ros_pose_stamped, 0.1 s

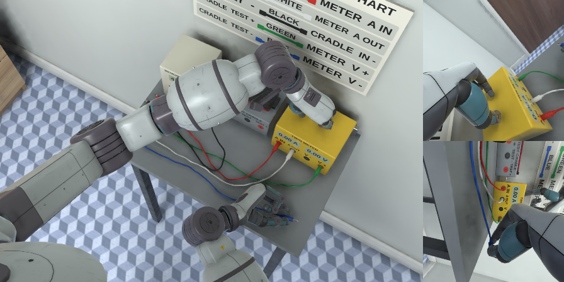R 559 -218 47, 20 -84 -50, 98 20 5, 0, tips 21 44 153, 24 70 156, 9 55 81. L 800 -169 145, 27 -1 -96, 1 100 -1, 20, tips 20 -31 152, 22 -88 154, 9 -54 91. Base. Camera 156 -221 1290, 36 20 -91, 49 -87 0
right_pose: {position: {x: 0.5589, y: -0.2176, z: 0.0471}, orientation: {x: 0.555, y: 0.663, z: -0.298, w: 0.403}}
right_gripper: {position: 0.0000}
right_thumb: {thumb_x: 0.0207, thumb_y: 0.0442, thumb_z: 0.1531}
right_index: {index_x: 0.0241, index_y: 0.0703, index_z: 0.1560}
right_middle: {middle_x: 0.0090, middle_y: 0.0549, middle_z: 0.0815}
left_pose: {position: {x: 0.8004, y: -0.1687, z: 0.1451}, orientation: {x: 0.003, y: 0.991, z: -0.007, w: 0.135}}
left_gripper: {position: 0.0203}
left_thumb: {thumb_x: 0.0204, thumb_y: -0.0306, thumb_z: 0.1521}
left_index: {index_x: 0.0222, index_y: -0.0885, index_z: 0.1540}
left_middle: {middle_x: 0.0088, middle_y: -0.0541, middle_z: 0.0905}
base: {forward: 0.0000, left: 0.0000, turn_left: 0.000}

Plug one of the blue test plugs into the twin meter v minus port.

right_pose: {position: {x: 0.5659, y: -0.2171, z: 0.0499}, orientation: {x: 0.525, y: 0.688, z: -0.279, w: 0.416}}
right_thumb: {thumb_x: 0.0227, thumb_y: 0.0522, thumb_z: 0.1511}
right_index: {index_x: 0.0253, index_y: 0.0629, index_z: 0.1538}
right_middle: {middle_x: 0.0090, middle_y: 0.0549, middle_z: 0.0805}
left_pose: {position: {x: 0.8017, y: -0.1667, z: 0.1321}, orientation: {x: 0.003, y: 0.991, z: -0.001, w: 0.131}}
left_gripper: {position: 0.0243}
left_thumb: {thumb_x: 0.0218, thumb_y: -0.0274, thumb_z: 0.1530}
left_index: {index_x: 0.0221, index_y: -0.0886, index_z: 0.1549}
left_middle: {middle_x: 0.0088, middle_y: -0.0542, middle_z: 0.0903}
base: {forward: 0.0001, left: 0.0000, turn_left: 0.000}
